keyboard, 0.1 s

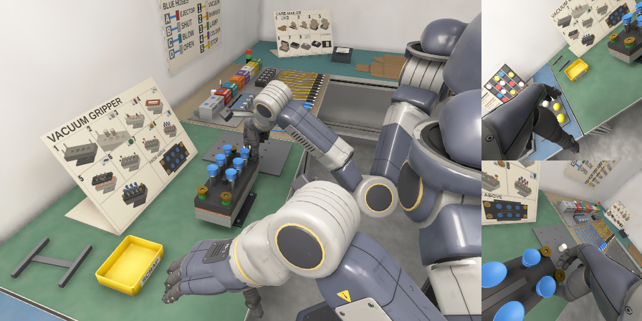R 35 479 728, -1 100 0, -18 0 98, 36, tips 15 21 124, 24 72 126, 7 72 125, -10 40 66, -21 39 60. L -30 412 248, 0 100 0, 92 0 -40, 96, tips 15 12 123, 21 -106 124, 4 -106 125, -13 -107 122, -28 -104 102. Base. Camera 1411, 0 57 82, 100 0 0

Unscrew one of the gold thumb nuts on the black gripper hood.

R> x3 thumb 0 3 0 index 0 -3 -1 middle 0 -2 0
